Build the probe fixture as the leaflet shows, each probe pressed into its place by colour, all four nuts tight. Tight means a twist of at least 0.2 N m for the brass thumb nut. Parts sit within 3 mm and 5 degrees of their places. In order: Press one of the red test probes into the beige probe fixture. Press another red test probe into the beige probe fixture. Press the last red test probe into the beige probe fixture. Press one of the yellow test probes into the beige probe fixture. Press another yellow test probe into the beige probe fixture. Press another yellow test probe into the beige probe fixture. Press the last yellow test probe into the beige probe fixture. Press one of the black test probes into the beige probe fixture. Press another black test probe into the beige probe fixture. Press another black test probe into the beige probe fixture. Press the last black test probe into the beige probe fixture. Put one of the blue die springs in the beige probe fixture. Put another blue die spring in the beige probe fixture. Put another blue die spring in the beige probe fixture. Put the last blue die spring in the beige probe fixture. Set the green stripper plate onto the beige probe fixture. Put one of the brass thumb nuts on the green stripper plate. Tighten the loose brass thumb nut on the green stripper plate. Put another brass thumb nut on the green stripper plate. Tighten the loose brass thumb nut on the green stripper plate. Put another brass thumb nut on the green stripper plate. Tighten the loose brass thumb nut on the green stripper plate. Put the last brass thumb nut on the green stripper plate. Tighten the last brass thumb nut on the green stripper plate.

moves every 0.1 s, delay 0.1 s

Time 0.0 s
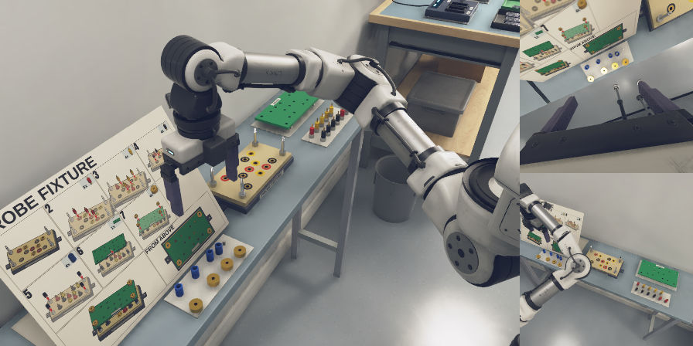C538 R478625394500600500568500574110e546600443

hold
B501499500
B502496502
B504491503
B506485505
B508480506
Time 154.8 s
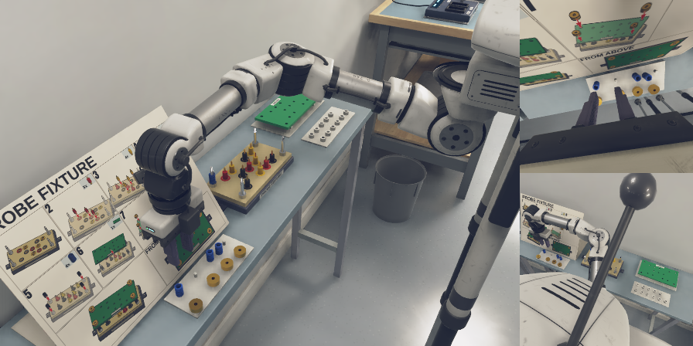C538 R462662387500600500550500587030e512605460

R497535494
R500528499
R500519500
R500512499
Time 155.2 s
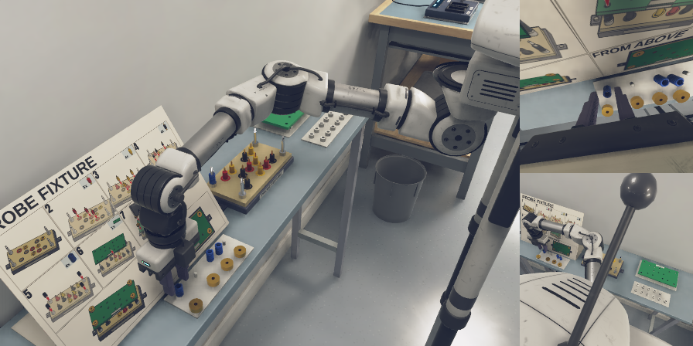C538 R461675384499600500550500587030e511611459

R499506499
hold
hold
hold
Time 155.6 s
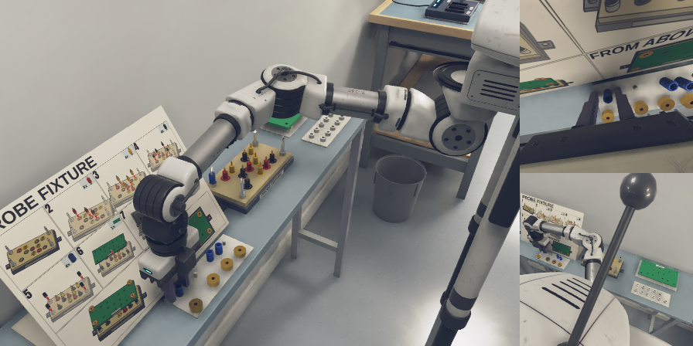C538 R461677384499600500550500587030e511611459

hold
R502500500
R504499500500500500470
hold
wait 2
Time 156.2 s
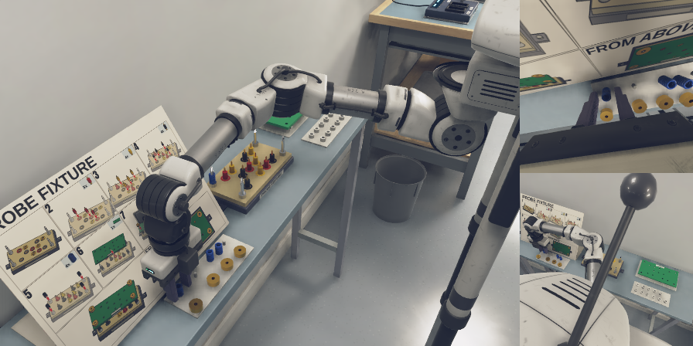C538 R462677384499600500550500587019e511611460

hold
hold
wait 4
R500497500
R501492500
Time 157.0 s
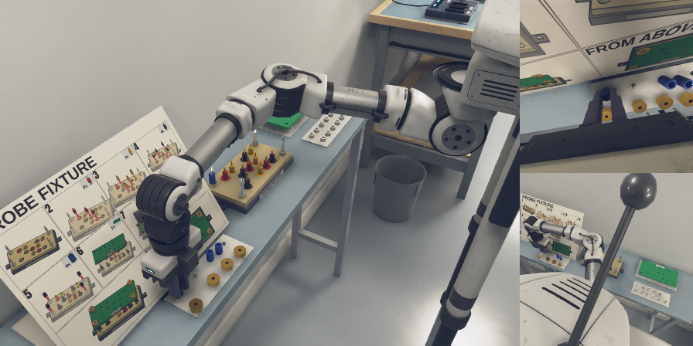C538 R462677384499600500550500587015e511611460

R501483499
R502476500
R503467503
R505463509
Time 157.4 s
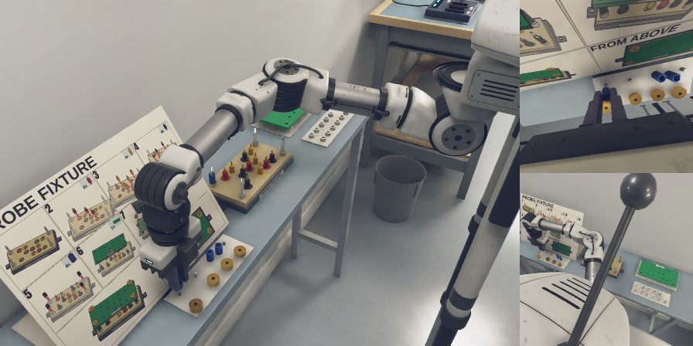C538 R462668384499600500550500587015e512606460

R509467522
R515476535
R519485546
R521491549
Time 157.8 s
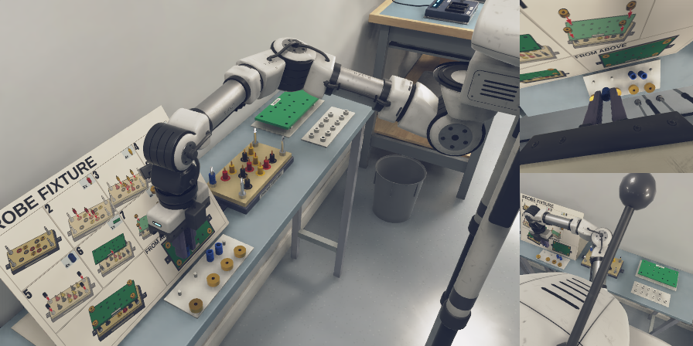C538 R468657397499600500550501587015e517600474

R520494550
R520494550
R520494550e527491544
R522494550
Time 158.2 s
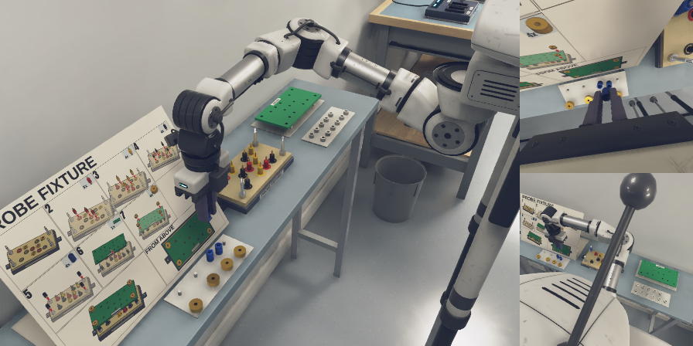C538 R476654417499600500550501587015e526597493

R522495549
R522496548
R521496544
R519498539
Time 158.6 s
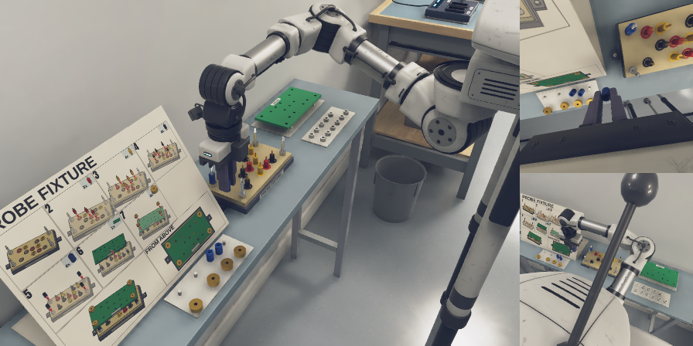C538 R485652437499600500550501587015e540595509

R515502532
R511507525
R506509515
R502509507
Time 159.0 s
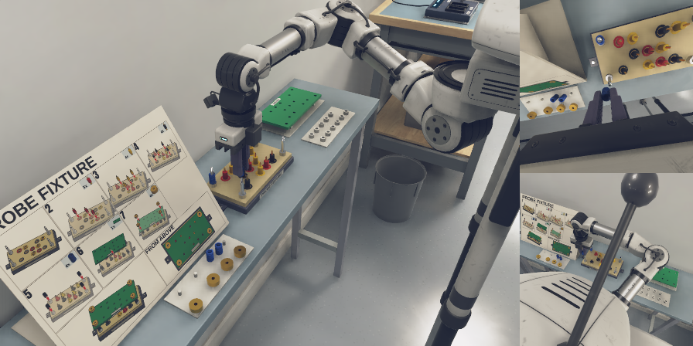C538 R490654447499600500550501587015e548597517

R500505502
hold
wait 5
R500501501
R499503501
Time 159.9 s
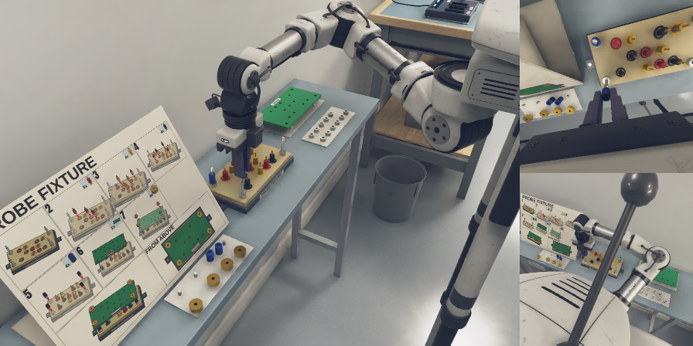C538 R490656448499600500550500587015e548597517

R500505501
R500506500
R500507501
R500506500
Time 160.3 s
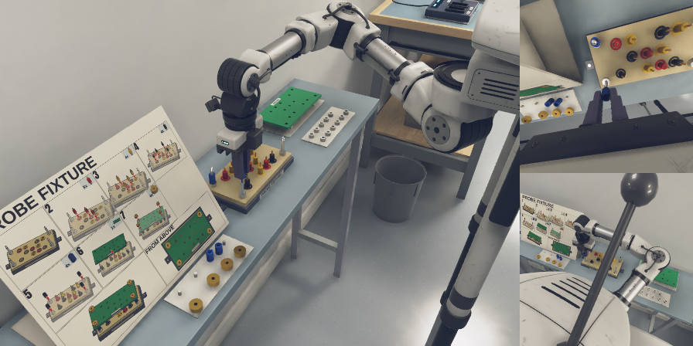C538 R489658448499600500550500587015e548598517

R500504500
hold
hold
hold
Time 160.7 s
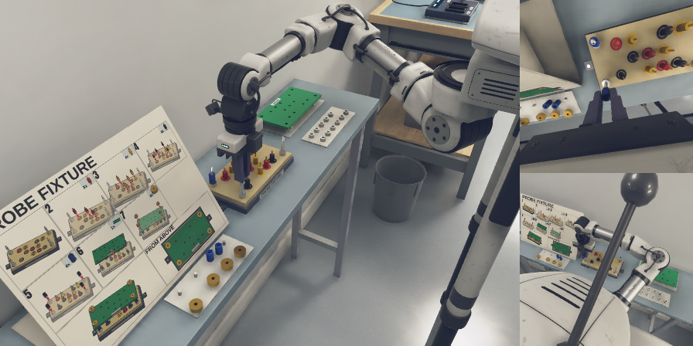C538 R489659448499600500550500587015e548599517

hold
R500500499
R500501499
R500502499
R500503499
R500504500
R500505500
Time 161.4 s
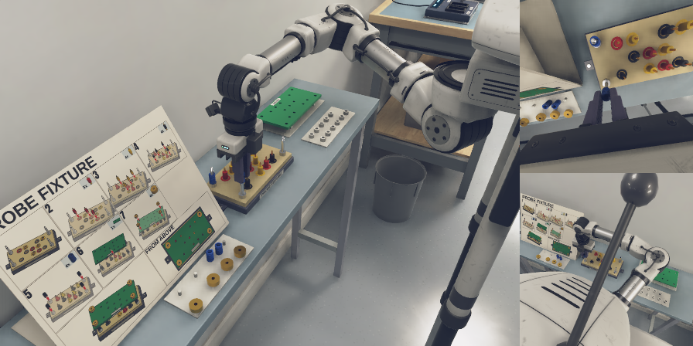C538 R489660448499600500550500587015e548599517

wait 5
R500503500
R500502501
hold
hold
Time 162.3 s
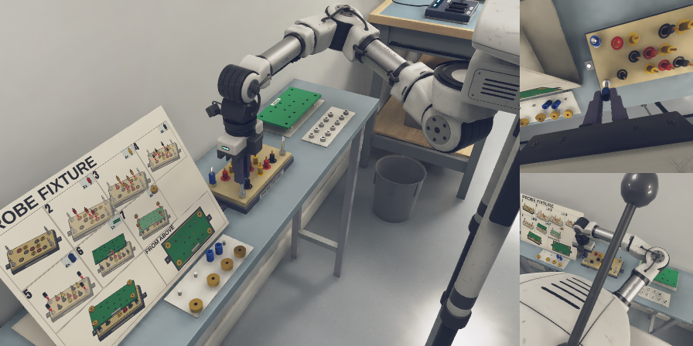C538 R489660448499600500550501587015e548599517

hold
R500503500
R500505500
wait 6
R500504501
R500502501
R500501501
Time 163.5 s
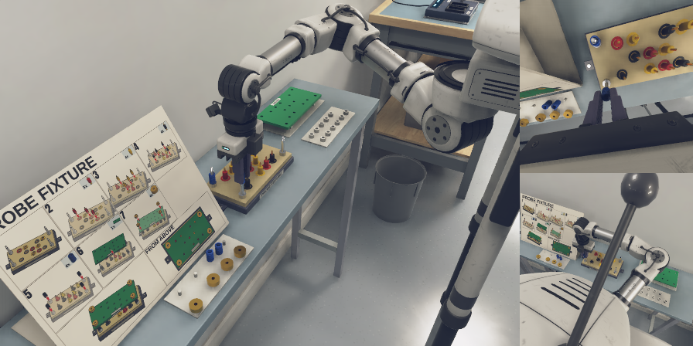C538 R489660448499600500550500587015e548599517

R499499501
hold
hold
hold
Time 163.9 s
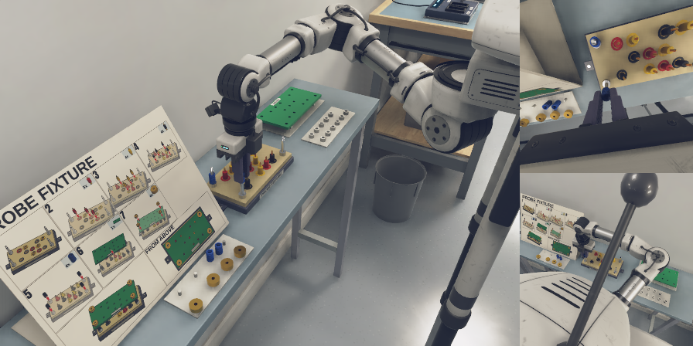C538 R489660448499600500550500587015e548599517

hold
hold
R501500500
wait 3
R501501500
R501502499
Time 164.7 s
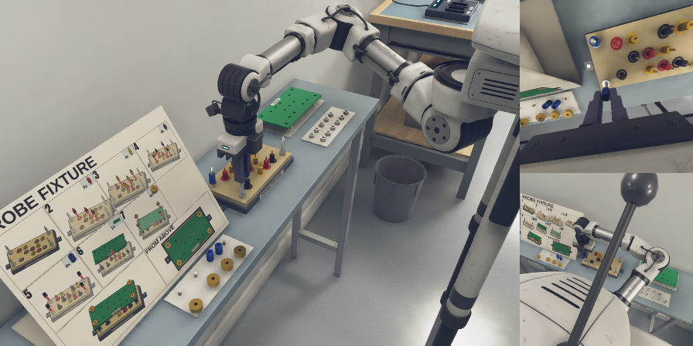C538 R490660448499600500550500587015e548599517

hold
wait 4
R499501500
R499502500
hold
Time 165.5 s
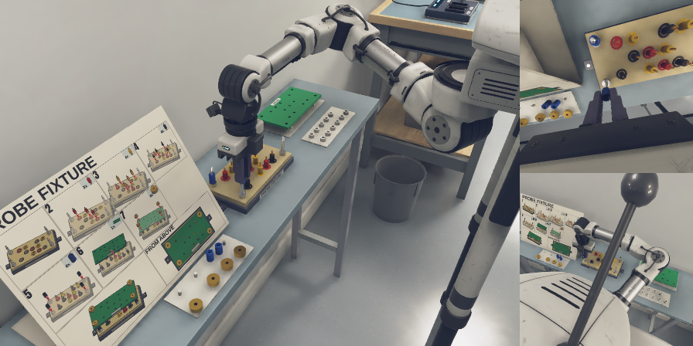C538 R490660448499600500550500587015e548599517

R499501500
hold
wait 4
R500501500
R500502500
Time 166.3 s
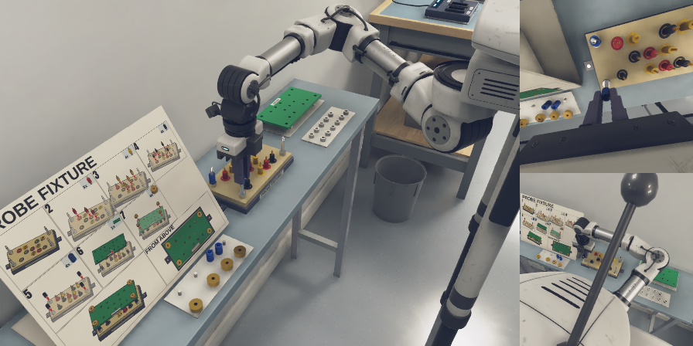C538 R489660448499600500550500587015e548600517

R500505500
R500508501
R501511500
R501513500
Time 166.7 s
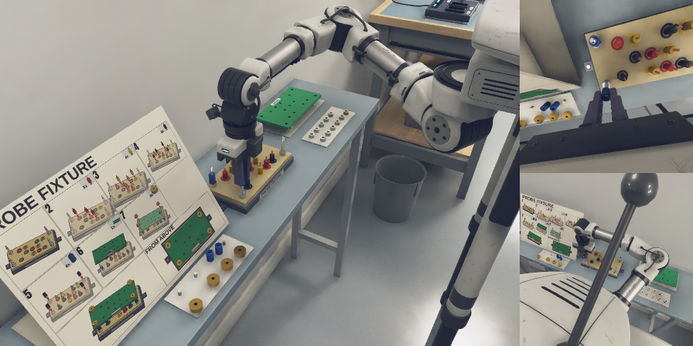C538 R489663448499600500550500587015e547601518

R501512499
R500510500
R500507500
R500504500
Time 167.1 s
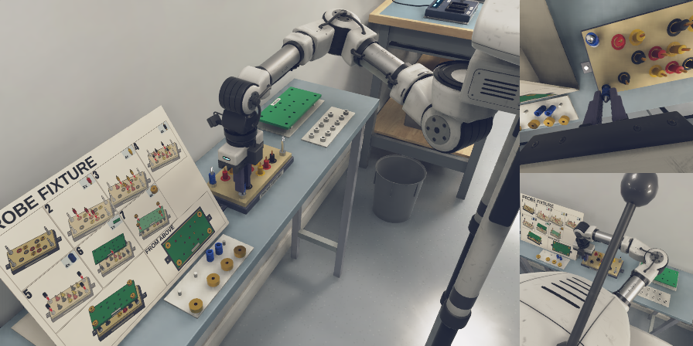C538 R490667448499600500550500587015e547603518

hold
hold
R500500500
hold
hold
R500500500500500500515
R500500500500500500509
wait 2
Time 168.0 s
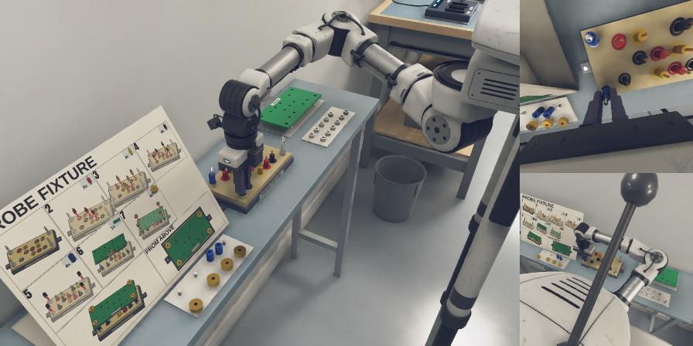C538 R490668448499600500550500587015e547603518

hold
hold
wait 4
R500498500
R500497499
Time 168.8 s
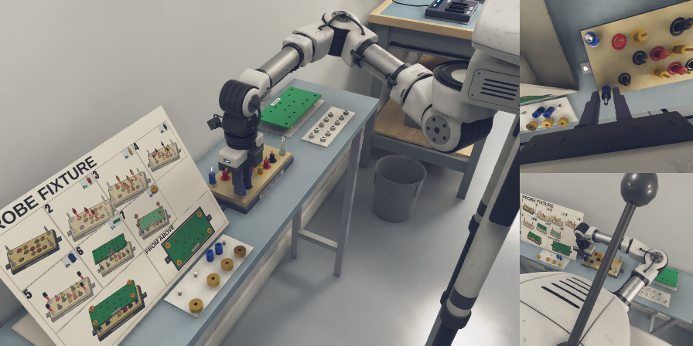C538 R490668448499600500550500587024e547603518

R499494500
R499492500
R500489500
R501488499
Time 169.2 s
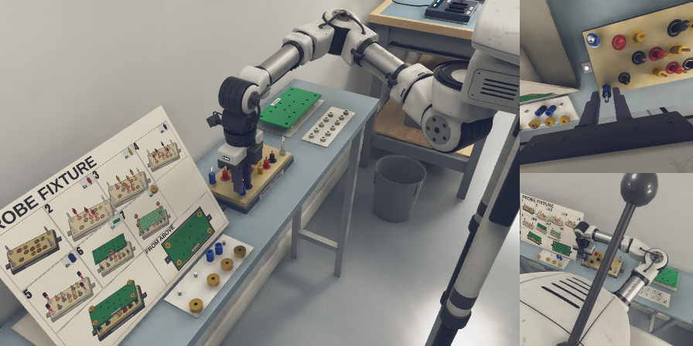C538 R489665448499600500550500587024e547601518

R501485500
R500483500500501500500
R498484497500505500500
R496486492500509500500
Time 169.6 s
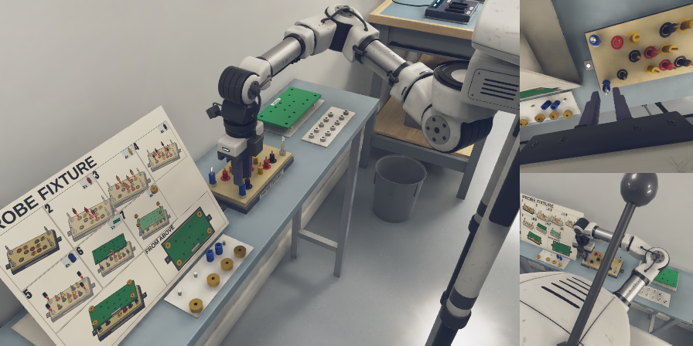C538 R490659448499600500551500586024e548598517

R496490487500513499500
R496495484500516499500
R495499483500518500500
R494501484500518500504
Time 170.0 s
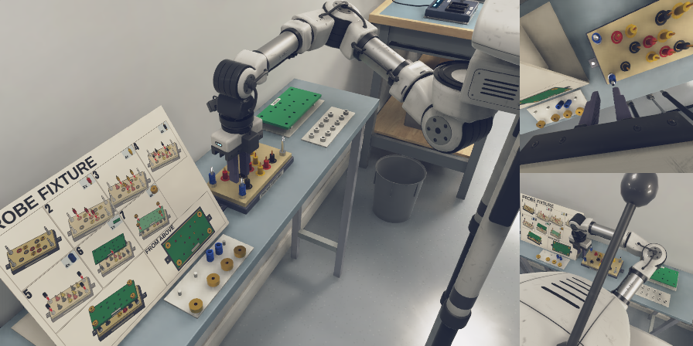C538 R488656442500600500567500575024e544595512

R494502484500518500500
R494502483500518500500e488502489
R495502483500518501500e486509490
R495502482500518500500
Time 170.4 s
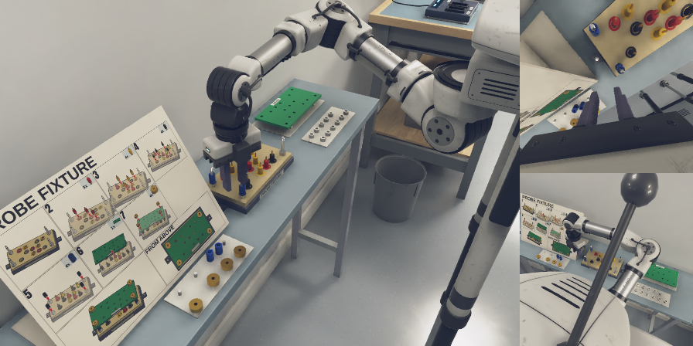C538 R485656436500600500583500555028e538596508

R495501482500518500500
R495501483500518500500
R495502483500518500500
R495502484500518500500
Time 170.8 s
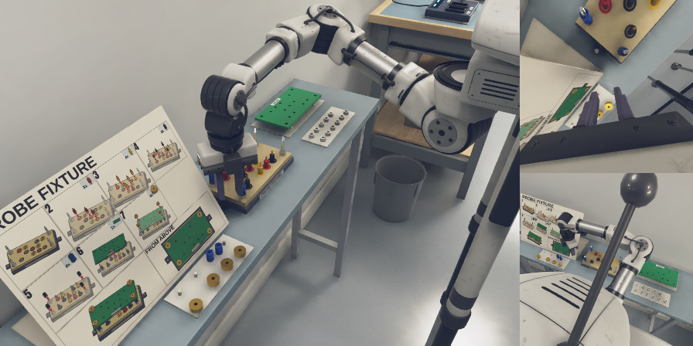C538 R484657429500600501595500532028e534595502

R495502484500518501500
R495501484500518501500
R495501483500518500500
R495502484500518500500
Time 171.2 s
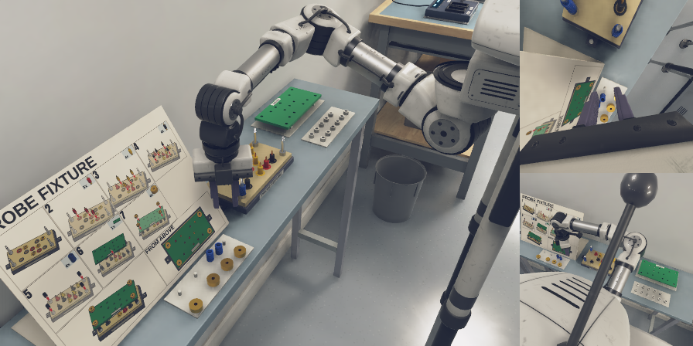C538 R481657422500600501600500507028e530593496

R495504484500517500500
R495505485500517500500e490509490
R495508486500518500500e488517492
R495512488500518500500
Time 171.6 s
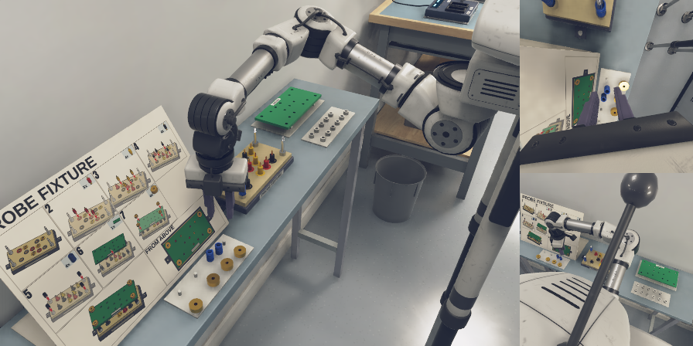C538 R480659415500600501598500482028e526596491

R496514491500518501500
R497516493500517501500
R498517495499515500500
R498517496499512500500
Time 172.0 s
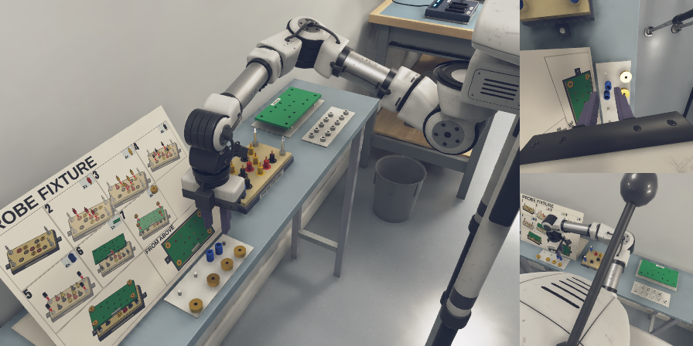C538 R478665412500600501591500458028e523599489

R500517498500507500500
R501517500
R501517500
R501514500
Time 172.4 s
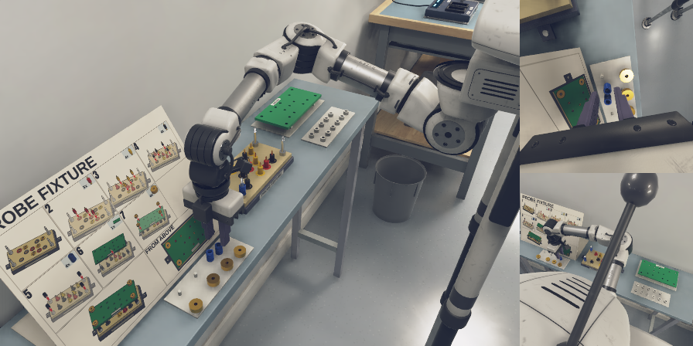C538 R478672411500600501587500450028e522601488

R501511500
R500509500
R500507500
R500504500
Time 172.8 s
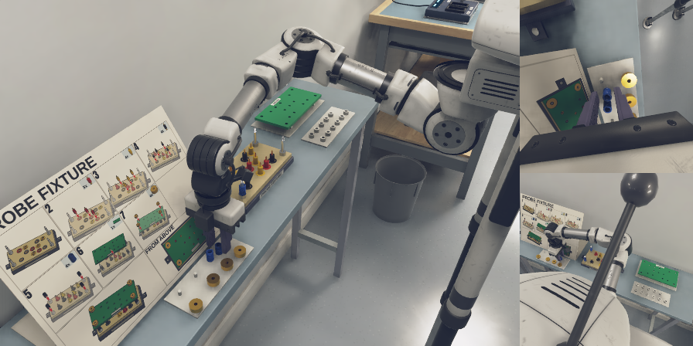C538 R478677411500600501587500450028e522603488

R500502500
hold
hold
hold
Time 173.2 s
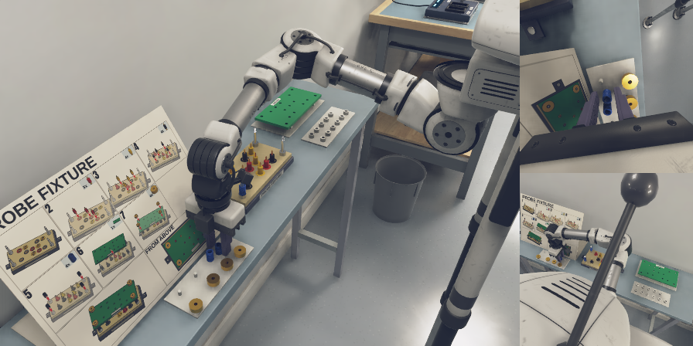C538 R478678411500600501587500450028e522604488

hold
hold
R499500499500500500472
hold
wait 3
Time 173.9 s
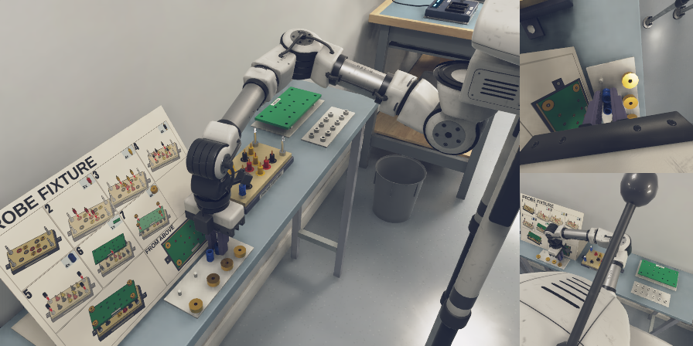C538 R478678411500600501587500450014e521604488

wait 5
R500497499
R500491499
R499482499
R500475500
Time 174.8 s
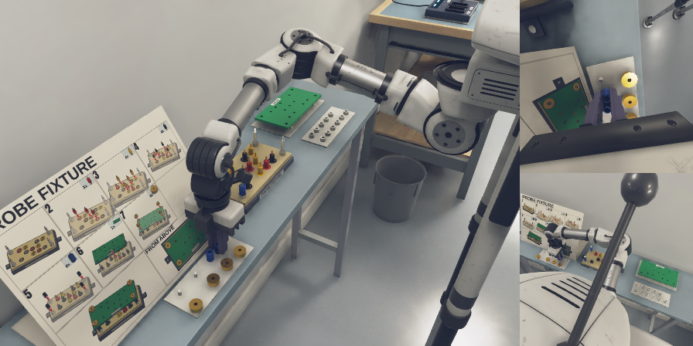C538 R478675411500600501587500450014e522602488

R502467504
R505462510
R511463523
R515469535e524488530
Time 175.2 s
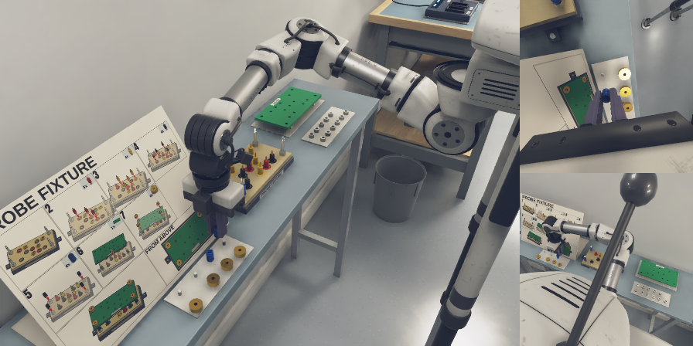C538 R479662413500600500587500450014e526595492

R517478545e527505540
R518486549
R518491551e533506539
R517492551
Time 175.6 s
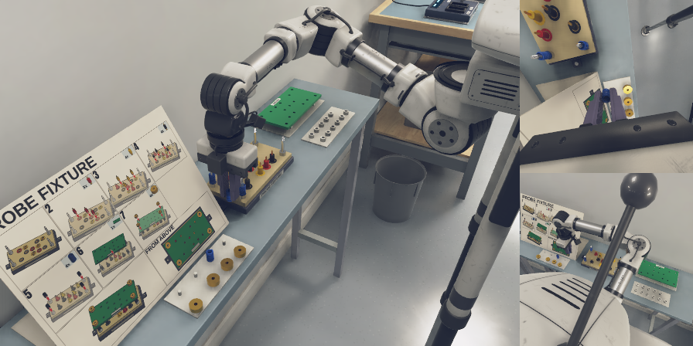C538 R486653432500600500587500450014e539596508

R514496552
R510499553
R508499553
R507499553
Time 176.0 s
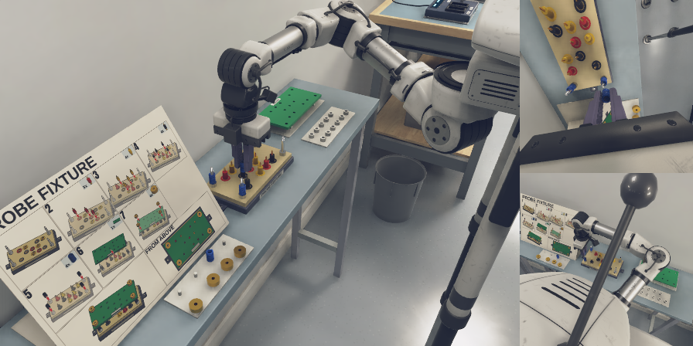C538 R491651453500600500587500450014e554597521

R507499554
R506500555
R505500555e535499515
R504500553
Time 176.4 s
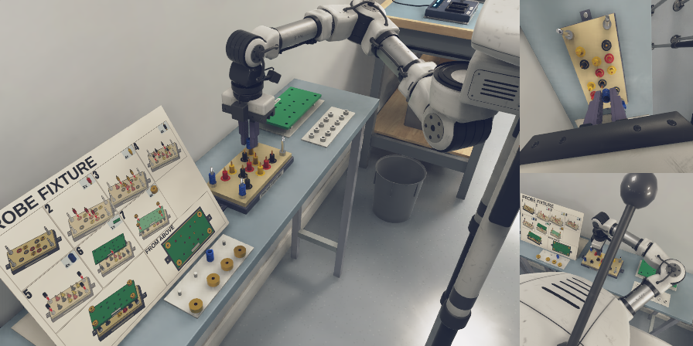C538 R494651475500600500587500450014e568599529

R503500550
R503501545
R502504538
R502508528
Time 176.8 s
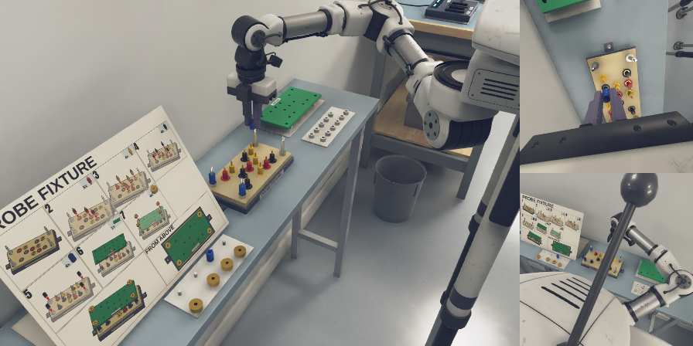C538 R495651495500600500587500450014e578601532

R502510517
R502510508
R501506503
hold
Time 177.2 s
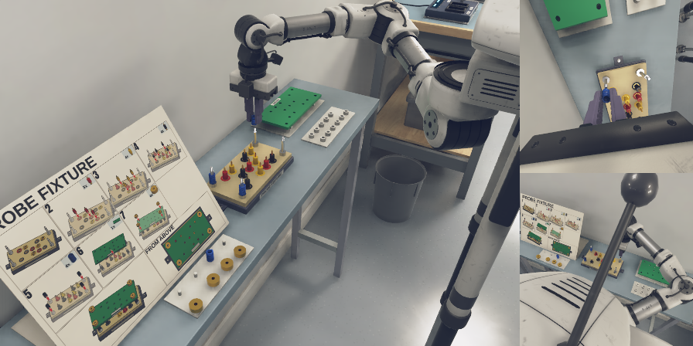C538 R496655501500600501587500450014e580603533

hold
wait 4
R501502500
R501504500
R501507501
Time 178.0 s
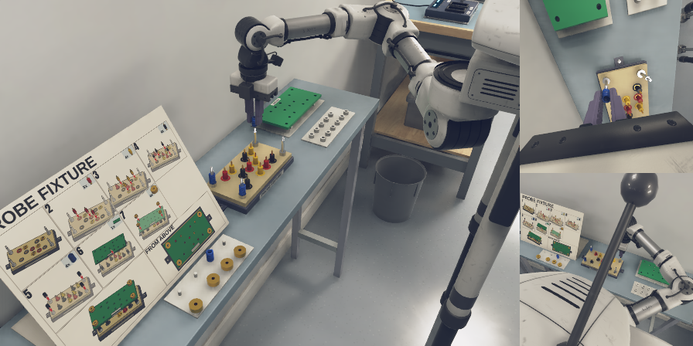C538 R496656501500600501587500450014e580603533

R500509501
R500510500
R500508499
R500505500
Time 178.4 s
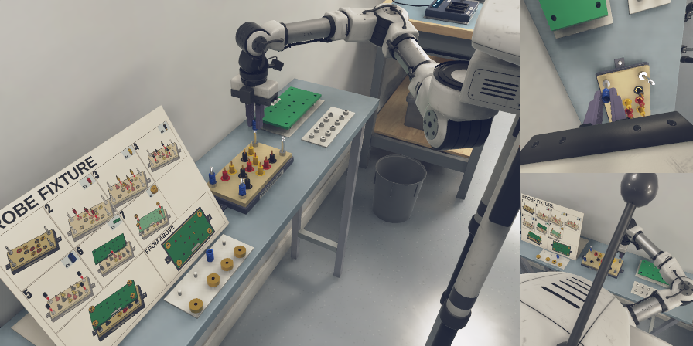C538 R496659501500600500587500450014e580605534

hold
hold
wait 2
R499501500
hold
